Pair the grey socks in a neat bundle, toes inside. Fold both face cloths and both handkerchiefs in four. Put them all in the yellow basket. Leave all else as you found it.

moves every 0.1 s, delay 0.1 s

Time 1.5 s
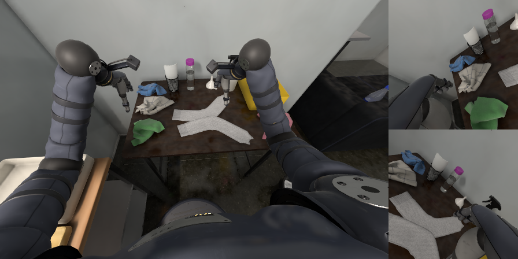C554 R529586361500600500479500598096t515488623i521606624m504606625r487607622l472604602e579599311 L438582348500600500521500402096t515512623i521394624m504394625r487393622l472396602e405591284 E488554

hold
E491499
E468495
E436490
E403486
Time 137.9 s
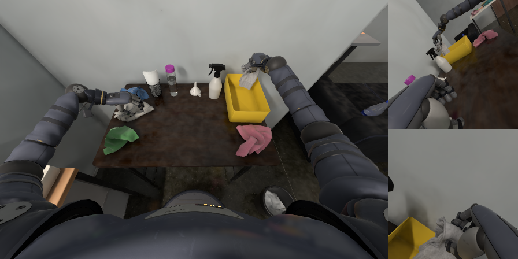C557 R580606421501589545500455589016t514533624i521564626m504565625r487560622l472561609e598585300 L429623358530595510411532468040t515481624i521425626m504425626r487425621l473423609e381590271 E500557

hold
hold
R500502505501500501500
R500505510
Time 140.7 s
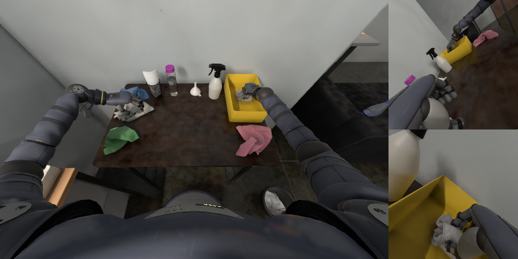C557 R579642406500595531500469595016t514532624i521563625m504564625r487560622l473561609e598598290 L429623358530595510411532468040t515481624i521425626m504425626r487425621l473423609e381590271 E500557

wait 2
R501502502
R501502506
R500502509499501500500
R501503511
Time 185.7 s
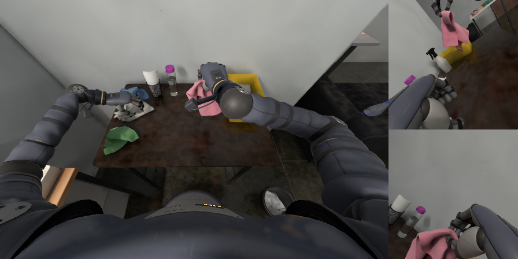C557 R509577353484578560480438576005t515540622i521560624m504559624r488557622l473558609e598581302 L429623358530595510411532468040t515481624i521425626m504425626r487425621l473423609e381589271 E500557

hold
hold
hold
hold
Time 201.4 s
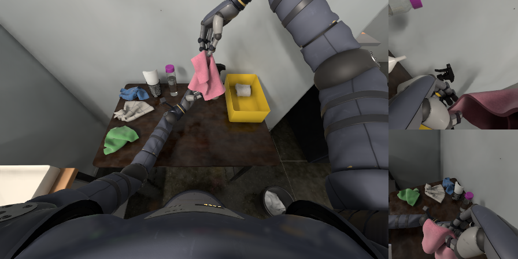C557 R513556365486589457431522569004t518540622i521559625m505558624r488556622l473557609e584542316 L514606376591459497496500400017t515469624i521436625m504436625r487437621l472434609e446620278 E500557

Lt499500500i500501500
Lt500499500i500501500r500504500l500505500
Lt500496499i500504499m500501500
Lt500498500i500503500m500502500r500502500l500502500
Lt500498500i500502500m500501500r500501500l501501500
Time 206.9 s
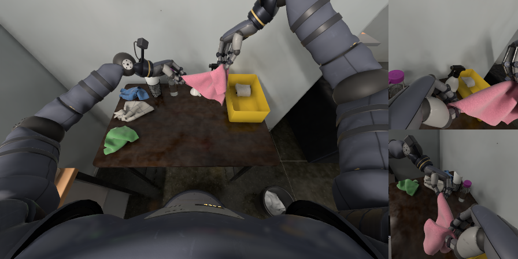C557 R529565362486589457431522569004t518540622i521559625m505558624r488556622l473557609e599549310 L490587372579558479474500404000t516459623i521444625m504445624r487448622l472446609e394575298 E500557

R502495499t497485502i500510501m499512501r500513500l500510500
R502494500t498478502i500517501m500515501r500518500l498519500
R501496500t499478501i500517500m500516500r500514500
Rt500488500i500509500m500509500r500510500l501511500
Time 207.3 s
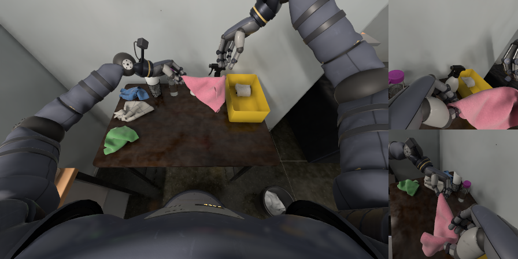C557 R530563361486589457431522569037t515521624i521574626m504573625r488572622l471574610e599549310 L490587372579558479474500404000t516459623i521444625m504445624r487448622l472446609e394575298 E500557

Rt500496500
hold
Ri500499500
hold
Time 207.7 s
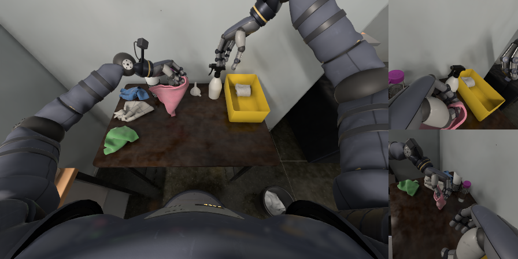C557 R530563361486589457431522569045t515517624i521577626m504577625r488577622l473579610e599549310 L490587372579558479474500404000t515459623i521443625m504445624r487448622l472446609e394575298 E500557

hold
hold
hold
hold
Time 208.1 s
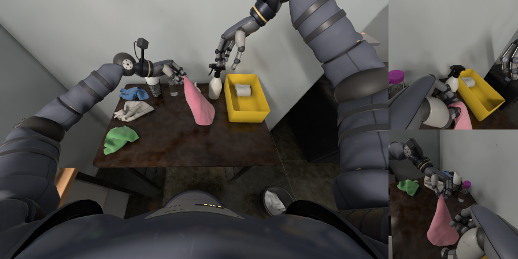C557 R530563361486589457431522569045t515517624i521576626m504577625r488577622l473579610e599549310 L490587372579558479474500404000t515459623i521443625m504445624r487448622l472446609e394575298 E500557

hold
hold
hold
hold
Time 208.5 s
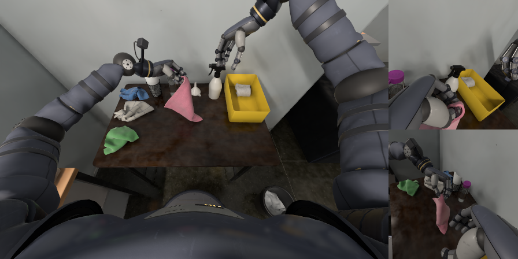C557 R530563361486589457431522569045t515517624i521576626m504577625r488577622l473579610e599549310 L490587372579558479474500404000t515459623i521443625m504445624r487448622l472446609e394575298 E500557

hold
hold
hold
hold
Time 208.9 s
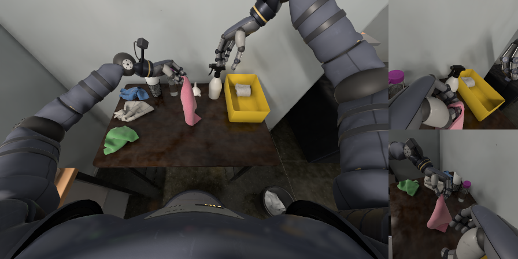C557 R530563361486589457431522569045t515517624i521576626m504577625r488577622l473579610e599549310 L490587372579558479474500404000t515459623i521443625m504445624r487448622l472446609e394575298 E500557

hold
R504503500500503502500 L499498499500500502500
R508507500501507503500 L498496499501500505500
R511510500502510505500 L498494498502499509500
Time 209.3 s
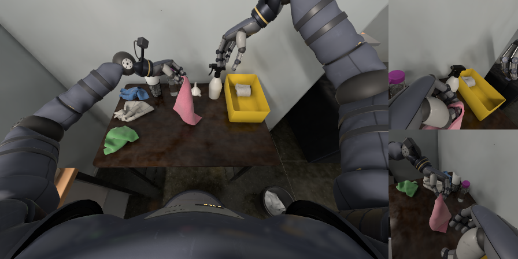C557 R531564362483589458433521571045t515517624i521576626m504577625r488577622l473579610e600549309 L489586371578559479474500403000t515459623i521443625m504445624r487448622l472446609e394575298 E500557

R513513499502513507500 L498492497502499511500
R513516499502515508500 L497491497502500512500e498479506
R512517500501515509500 L496491497503500513500
R511518500501514510500 L496491496503499514500
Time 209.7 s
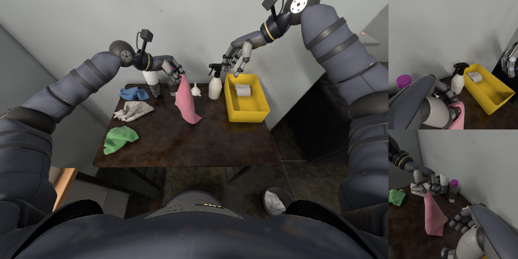C557 R536571362463587467449511585045t515517624i521576626m504577625r488577622l473578610e612558299 L487583370565574482475499403000t515459623i521444625m504445624r487448622l472446609e393566301 E500557

R510518500501514510500 L496492497503499514500
R508518499500513511500 L496491497504499514500
R506518499500511511500e516512478 L496491497504500514500
R505519500500509511500e513511480 L497492497504500514500
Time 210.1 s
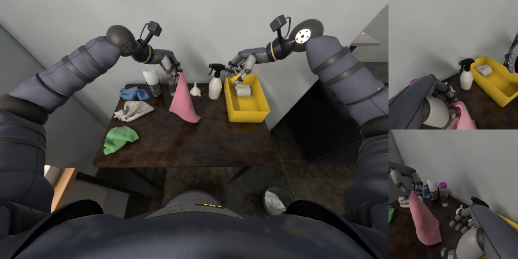C557 R538578362446581475464504593045t515517624i521576626m504577625r488577622l473578610e619563292 L485580369550586487477499403000t515459623i521444625m504445624r487448622l472446609e393560303 E500557

R504520500499508512500 L497493497504500514500
R503520500499507513500 L497493497504499514500
R501520501499506513500 L497494496504499514500
R498520500499505514500 L497494496505500514500
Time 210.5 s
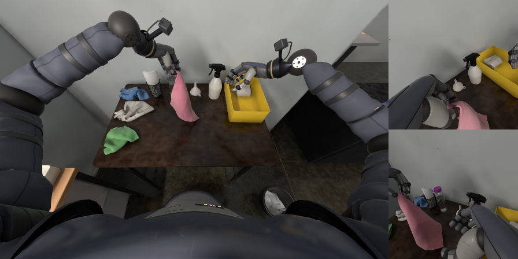C557 R539588363428567482476499597045t515517624i521576626m504577625r488577622l473578610e624571282 L482577368528596494478500402000t515459623i521444625m504445624r487448622l472446609e396552306 E500557

R497521500498505514500 L497494496505500514500
R495521500498505514500 L497494496506499514500
R493521501498505515500 L497494497506499514500
R491522501498505515500 L497494497506499514500
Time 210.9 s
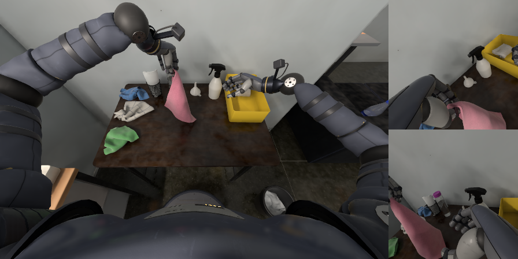C557 R537595363415551486482498598045t515517624i521576626m504577625r488577622l473578610e624577278 L480575367509600502478504402000t515459623i521444625m504445624r487448622l472446609e399548308 E500557

R489522500497504516500 L497495496507499514500
R487522500497503516500 L498496496508500514500
R486523500497503516500 L497496496507499514500e509485504
R485522500497502516500 L497496496507499513500
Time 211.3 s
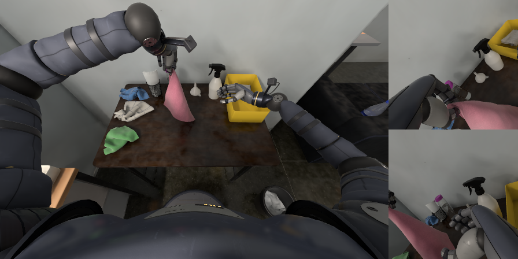C557 R531605363404526490489499599045t515517624i521576626m504577625r488577622l473578610e616595273 L478573366485598514478511403000t515459623i521444625m504445624r487448622l472446609e403541310 E500557

R485520501497502515500 L497497497507499512500
R487515501498501512500e477524495 L498498497505500510500
R490511500499500509500 L499498498504500507500
R495506500499500505500
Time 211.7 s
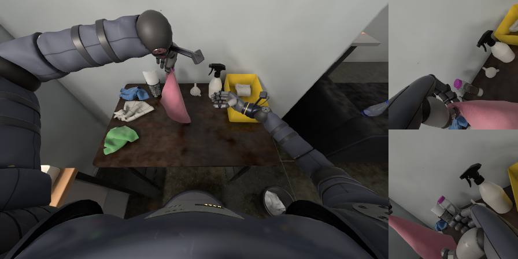C557 R525612364401507491491500600045t515517624i521576626m504577625r488577622l473578610e606606271 L477572365471593522477516404000t515459623i521444625m504445624r487448622l472446609e406537311 E500557

R498502499
hold
hold
R500500500
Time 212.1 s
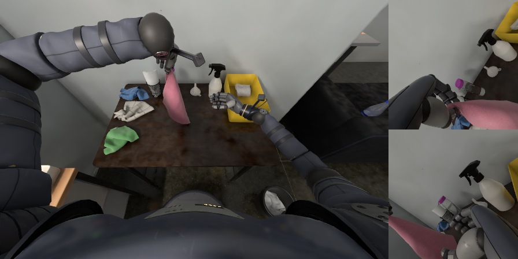C557 R525612364401505491491500600045t515517624i521576626m504577625r488577622l473578610e605607270 L477571365470593523477516404000t515459623i521444625m504445624r487448622l472446609e406537311 E500557

hold
hold
hold
hold
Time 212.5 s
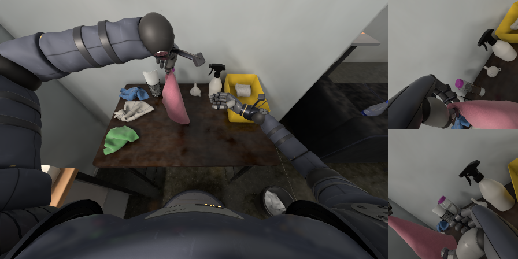C557 R525612364401505491491500600045t515517624i521576626m504577625r488577622l473578610e605607270 L477571365470593523477516404000t515459623i521444625m504445624r487448622l472446609e406537311 E500557

hold
hold
hold
hold
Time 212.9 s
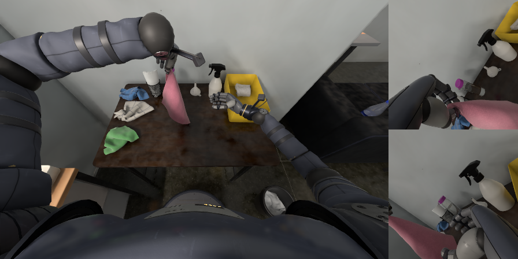C557 R525612364401505491491500600045t515517624i521576626m504577625r488577622l473578610e605607270 L477571365470593523477516404000t515459623i521444625m504445624r487448622l472446609e406537311 E500557

hold
hold
hold
hold
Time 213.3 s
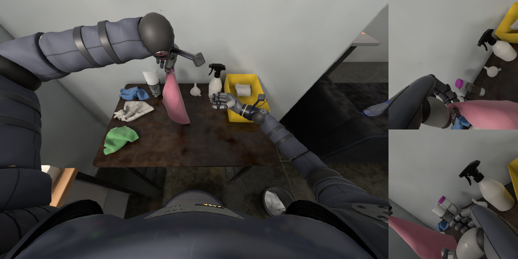C557 R525612364401505491491500600045t515517624i521576626m504577625r488577622l473578610e605607270 L477572365470593523477516404000t515459623i521444625m504445624r487448622l472446609e406537311 E500557

hold
hold
hold
hold
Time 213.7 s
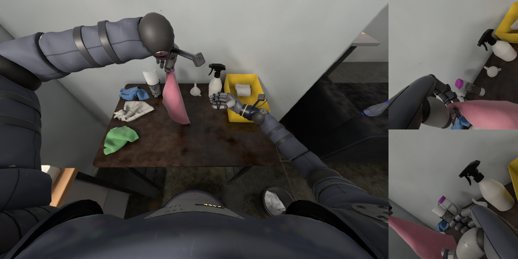C557 R525612364401505491491500600045t515517624i521576626m504577625r488577622l473578610e605607270 L477571365470593523477516404000t515459623i521444625m504445624r487448622l472446609e406537311 E500557

hold
hold
hold
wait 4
L500497499500503501500
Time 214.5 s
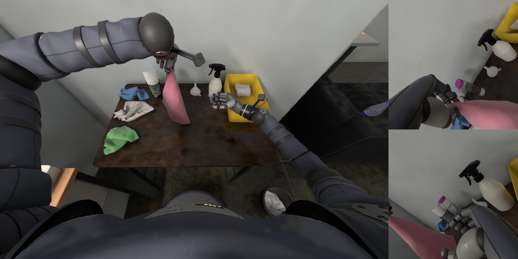C557 R525612364401505491491500600045t515517624i521576626m504577625r488577622l473578610e605607270 L477571365470593523477516404000t515459623i521444625m504445624r487448622l472446609e406537311 E500557

L499495497500507501500
L499492496500511500500
L499489495500514499500
L499488495500516500500
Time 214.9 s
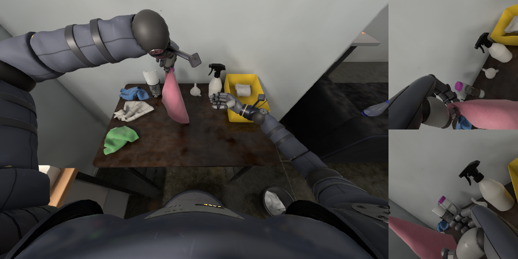C557 R525612364401505491491500600045t515517624i521576626m504577625r488577622l473578610e605607270 L477569364473593526464516408000t516459623i521443625m504445624r487448622l472446609e401537309 E500557

L499488495500517500500
L499490495500517500500
L499491496500517500500
L499492497500517500500
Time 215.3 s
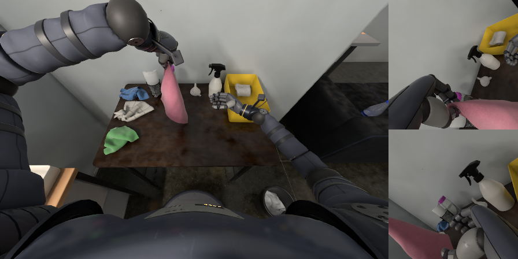C557 R525612364401505491491500600045t515517624i521576626m504577625r488577622l473578610e605607270 L476564362480592533442516420000t516459623i521443625m504445624r487448622l472446609e395537304 E500557

L499493497500517499500
L499495497500517499500
L498496497500517500500m500501500e489500490
L498497497500517500500
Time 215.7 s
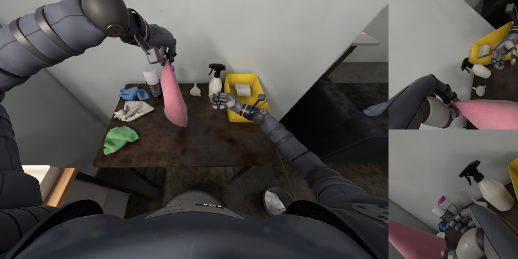C557 R525612364401505491491500600045t515517624i521576626m504577625r488577622l473578610e605607270 L476561361490592537423516438000t516459623i521443625m504445624r487448622l472446609e389539299 E500557

L499497497500517500500
L499497498499517500500
L499497499499518500500
L499497499500518500500
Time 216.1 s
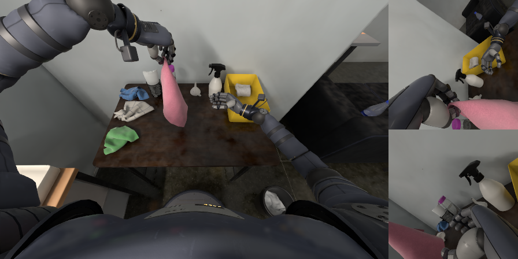C557 R525612364401505491491500600045t515517624i521576626m504577625r488577622l473578610e605607270 L476560360498593538411516457000t517459623i521443625m504445624r487448622l472446609e387540298 E500557

L499497499500517500500
L499498499500517500500
L499499498500517500500
L499499499500517500500
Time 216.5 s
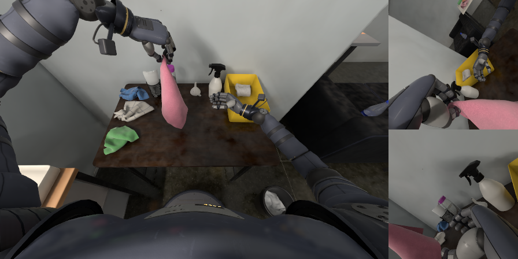C557 R525612364401505491491500600045t515517624i521576626m504577625r488577622l473578610e605607270 L476559359509593537402516486000t517458623i521443625m504445624r487448622l472446609e387544298 E500557

L499498499500517500500
L499499499500518500500
L499500499500518500500
L499500499500517500500e508502507
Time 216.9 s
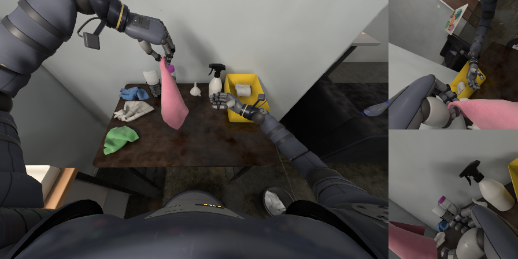C557 R525612364401505491491500600045t515517624i521576626m504577625r488577622l473578610e605607270 L476558359519592533402516513000t517458623i521443625m504445624r487448622l472446609e390547301 E500557

L500500498499517500500
L499500499499517500500
L499500499500517500500
L500500499500517500500
